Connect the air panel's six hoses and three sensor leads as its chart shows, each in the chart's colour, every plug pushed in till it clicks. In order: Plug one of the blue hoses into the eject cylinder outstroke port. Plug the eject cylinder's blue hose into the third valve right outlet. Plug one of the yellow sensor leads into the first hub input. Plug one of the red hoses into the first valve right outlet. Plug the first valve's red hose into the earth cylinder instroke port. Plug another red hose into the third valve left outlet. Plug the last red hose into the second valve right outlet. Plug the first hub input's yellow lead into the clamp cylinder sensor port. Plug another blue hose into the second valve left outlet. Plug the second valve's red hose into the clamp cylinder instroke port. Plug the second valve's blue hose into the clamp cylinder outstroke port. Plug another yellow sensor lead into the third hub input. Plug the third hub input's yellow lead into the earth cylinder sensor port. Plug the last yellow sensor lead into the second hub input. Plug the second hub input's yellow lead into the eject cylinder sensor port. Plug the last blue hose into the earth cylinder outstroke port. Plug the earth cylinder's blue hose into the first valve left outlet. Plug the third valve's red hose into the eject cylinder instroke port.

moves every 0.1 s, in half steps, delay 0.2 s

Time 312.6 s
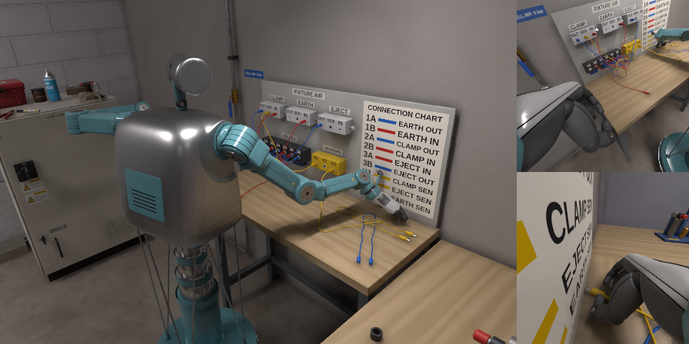C525 R626702553553582521536500407013t517527606i517566608m506544574e527652534 L393646646521591463413500450008t518470607i518437608m506457574e309599605

R500514500
R501508502
hold
hold
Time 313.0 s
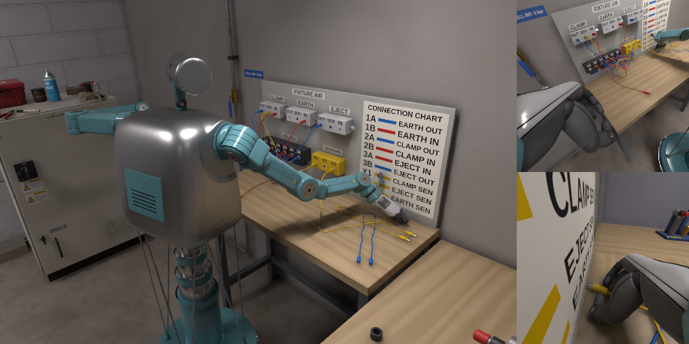C525 R627704553554582521536500407012t517528606i517566608m506544574e528651535 L392646646521591463413500450008t518470607i518437608m506457574e309599605

hold
hold
Rt500503501i500497501
Rt500504500i500495500
hold
